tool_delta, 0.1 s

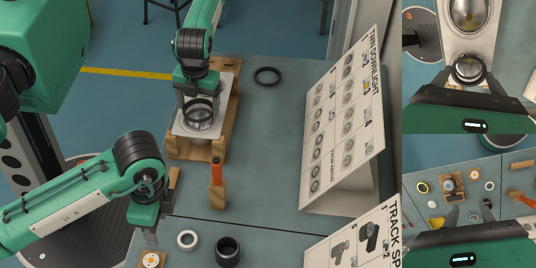R -139 835 522, 0 100 1, 19 -1 98, 50. L -65 942 947, 0 100 0, 93 0 -36, 86. Base. Camera 1868, -5 74 67, 100 6 0

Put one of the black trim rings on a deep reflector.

R500500500 L499500505500500500494 B500500500
